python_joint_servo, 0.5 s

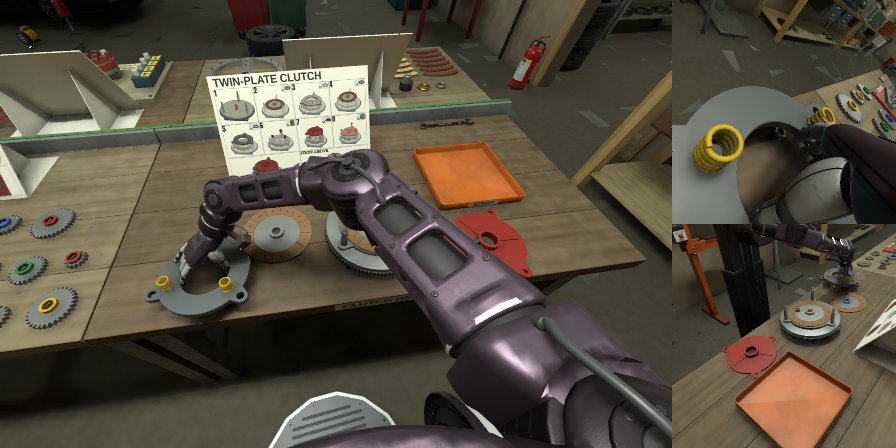R joints 81 -5 -111 58 125 -47 -59, 470 176 893, 0 -6 -100, -26 96 -5, 78, tips 23 16 108, 20 107 93, 2 107 103, -12 99 99, -32 103 71. Torso joints 718. Base. Head -13 52. Camera 128 -16 1432, 60 -14 -79, -23 -97 0
arm.servo_j([1.419, -0.082, -1.938, 1.011, 2.180, -0.812, -1.026])
arm.gripper.move(0.078)
arm.move_thumb(0.023, 0.016, 0.108)
arm.move_index(0.020, 0.107, 0.093)
arm.move_middle(0.002, 0.107, 0.103)
arm.move_ring(-0.012, 0.099, 0.099)
arm.move_little(-0.032, 0.103, 0.071)
torso.move(0.718)
base.move(0.000, 0.000, 0.000)
head.move(-0.231, 0.907)

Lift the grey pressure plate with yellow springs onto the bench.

arm.servo_j([1.410, -0.068, -1.898, 1.033, 2.138, -0.820, -1.003])
arm.gripper.move(0.081)
arm.move_thumb(0.036, -0.030, 0.091)
arm.move_index(0.025, 0.120, 0.082)
arm.move_middle(-0.001, 0.124, 0.090)
arm.move_ring(-0.025, 0.116, 0.086)
arm.move_little(-0.032, 0.104, 0.071)
